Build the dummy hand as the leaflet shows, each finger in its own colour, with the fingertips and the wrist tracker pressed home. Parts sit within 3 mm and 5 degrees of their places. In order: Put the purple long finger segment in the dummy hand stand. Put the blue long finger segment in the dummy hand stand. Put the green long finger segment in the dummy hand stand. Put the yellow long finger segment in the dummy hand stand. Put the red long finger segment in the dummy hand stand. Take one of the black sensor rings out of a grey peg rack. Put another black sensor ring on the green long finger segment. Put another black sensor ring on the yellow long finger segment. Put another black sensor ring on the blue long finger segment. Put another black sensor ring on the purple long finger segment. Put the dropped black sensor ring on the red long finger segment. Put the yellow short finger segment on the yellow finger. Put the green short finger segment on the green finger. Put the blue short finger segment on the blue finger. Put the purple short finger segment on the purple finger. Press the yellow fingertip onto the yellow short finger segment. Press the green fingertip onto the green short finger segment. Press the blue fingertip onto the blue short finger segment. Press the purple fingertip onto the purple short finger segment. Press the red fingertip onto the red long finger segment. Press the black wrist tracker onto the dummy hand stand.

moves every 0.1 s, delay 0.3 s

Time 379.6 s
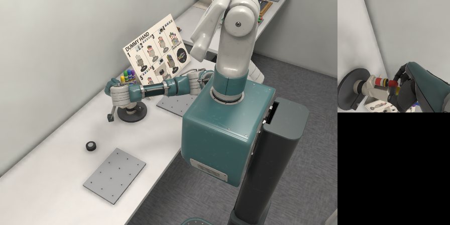C546 R447722496533569564413495550003t517533605i518559607m506544564r490543557l478542552e531691476

hold
hold
R500505500
R500506500
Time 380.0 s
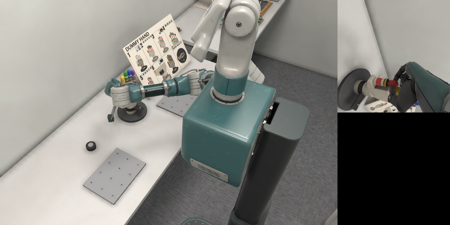C546 R447723496533569564413495550003t517533605i518559607m506545563r490543556l478542551e531691476

R500507500
R500506500
R500506500
R501507500
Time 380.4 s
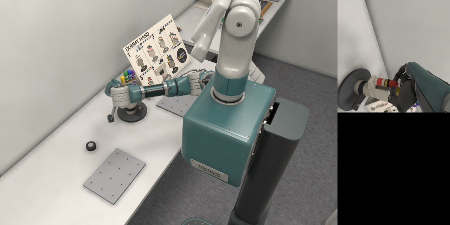C546 R447723496533570564413495550003t516533606i518559607m506545563r490543556l478542551e531691476

R501508500
hold
Rt503513494i503487494
hold
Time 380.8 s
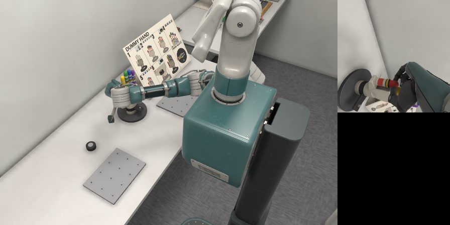C546 R447724496532570564413494550003t516533605i518558607m506545563r490543556l478542551e532692475

hold
R500505500
R500503500
R500501500
R501499499
R501498499
R501497499
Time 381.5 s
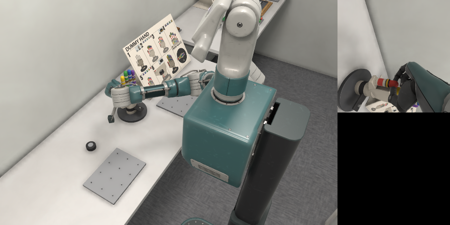C546 R447724496532570564413495550003t516533606i518558607m506545563r490543556l478542551e532692475

R500496499
R500495499t501511495i502489494m500501500
Rt501512494i502488493
Rt501513493i503487492
